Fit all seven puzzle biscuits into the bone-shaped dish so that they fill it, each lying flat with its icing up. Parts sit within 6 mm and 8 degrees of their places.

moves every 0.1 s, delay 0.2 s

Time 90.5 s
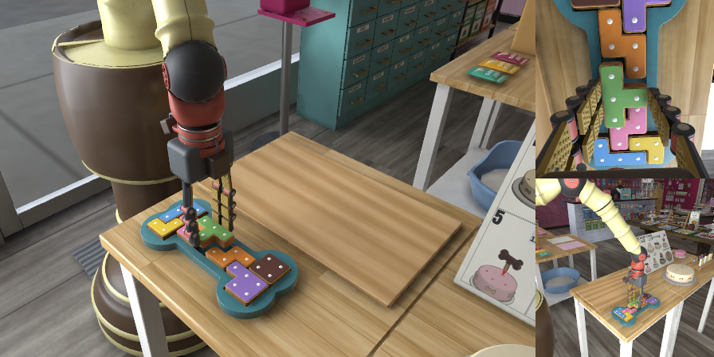C536 R473632393501600500432500426050e444486458

R500499501
R500499501
R500499501
R500499501
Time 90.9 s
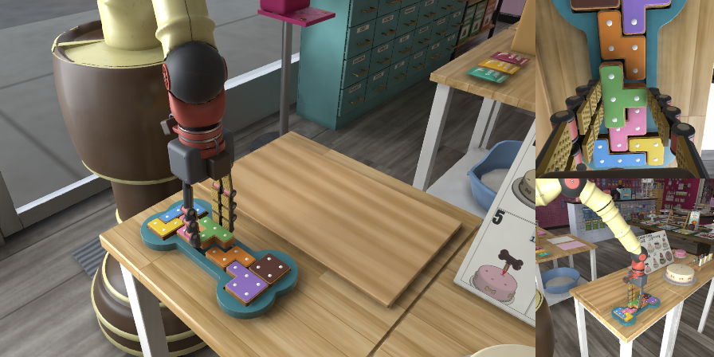C536 R473632392501600500432501426050e444486458

R500500501
R500500501
R500500501
R499500501
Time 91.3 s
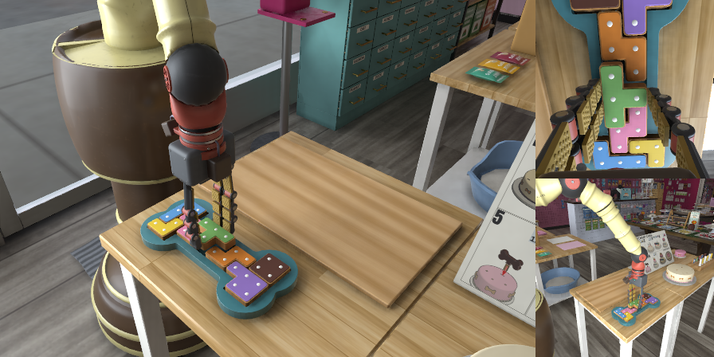C536 R473633392501600500432501426050e444487458

R499501501
R499500501
R499500501
R499500501
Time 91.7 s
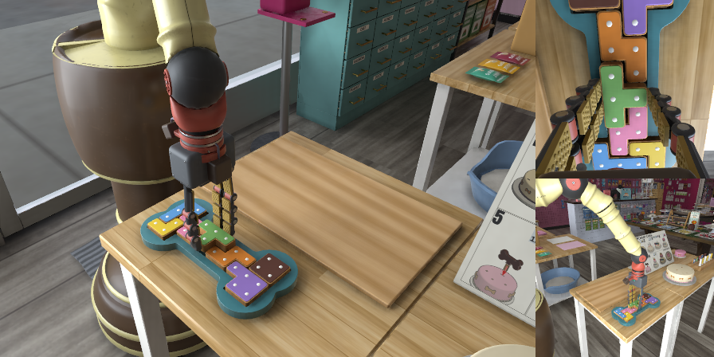C536 R473634392501600500432501426050e444487457

R499500501
R500500500
R499500500
R499501501
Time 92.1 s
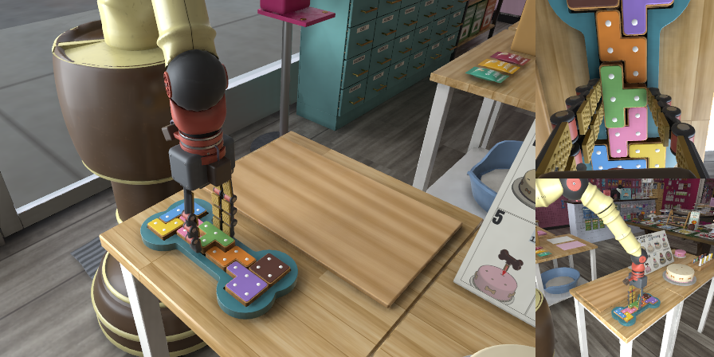C536 R473635392501600500432501426050e444488457

R499501502
R500501502
hold
hold
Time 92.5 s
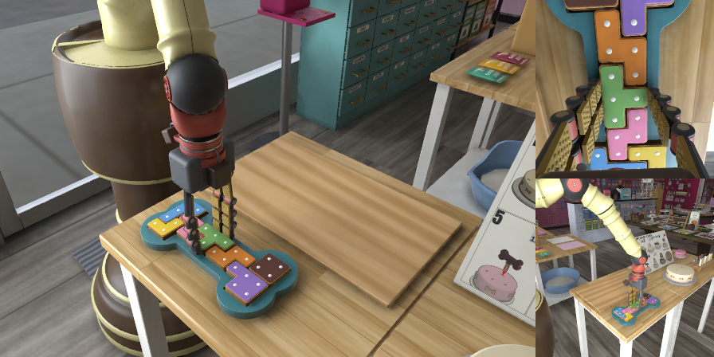C536 R473636392501600500432501426050e445489456

hold
R499499502500500500514
R500500502500500500509
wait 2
R499498501
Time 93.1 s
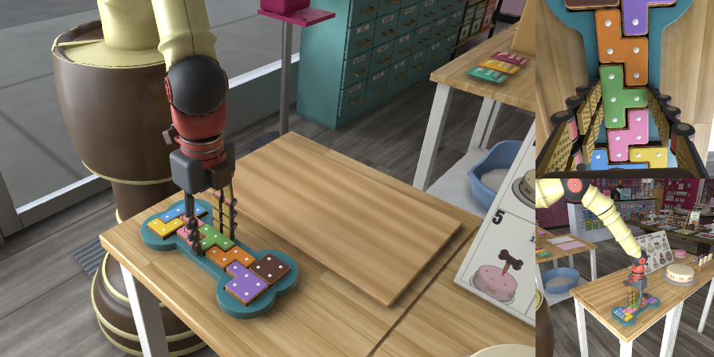C536 R473637392501600500432500426052e445489456

hold
R499498501
hold
hold
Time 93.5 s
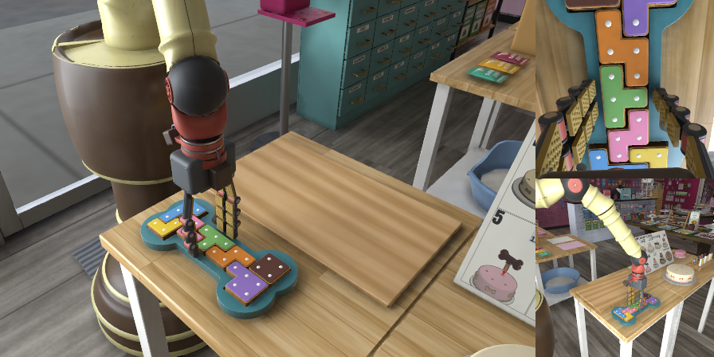C536 R473637392501600500432501426063e445489456

hold
R499494501500500500540
R499489500500500500540
R500483500499500500540
